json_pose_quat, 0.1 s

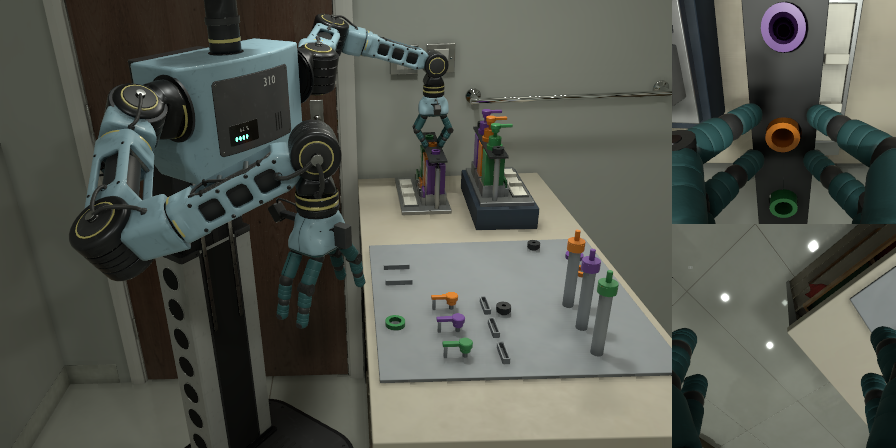R 471 -231 247, 0 0 -100, 0 100 0, 112, tips 19 -66 131, 19 66 131, -19 66 131, -19 -66 131. L 113 684 171, 0 0 -100, -79 -61 0, 28, tips 18 23 130, 19 -22 131, -19 -22 130, -19 22 130. Base. Camera 983 -803 720, -58 69 -43, 78 63 -4
{"right": {"position": [0.471, -0.231, 0.247], "rotation": [0.001, 0.000, -1.000, 0.001], "gripper": 0.112, "thumb": [0.019, -0.066, 0.131], "index": [0.019, 0.066, 0.131], "middle": [-0.019, 0.066, 0.131], "ring": [-0.019, -0.066, 0.131]}, "left": {"position": [0.113, 0.684, 0.171], "rotation": [0.001, 0.899, -0.439, 0.001], "gripper": 0.028, "thumb": [0.018, 0.023, 0.130], "index": [0.019, -0.022, 0.131], "middle": [-0.019, -0.022, 0.130], "ring": [-0.019, 0.022, 0.130]}, "base": [0.000, 0.000, 0.000]}

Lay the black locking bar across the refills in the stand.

{"right": {"position": [0.471, -0.230, 0.247], "rotation": [0.001, 0.000, -1.000, 0.000]}, "left": {"position": [0.113, 0.684, 0.169], "gripper": 0.014, "thumb": [0.018, 0.015, 0.127], "index": [0.019, -0.008, 0.126], "middle": [-0.019, -0.009, 0.126], "ring": [-0.019, 0.010, 0.126]}}
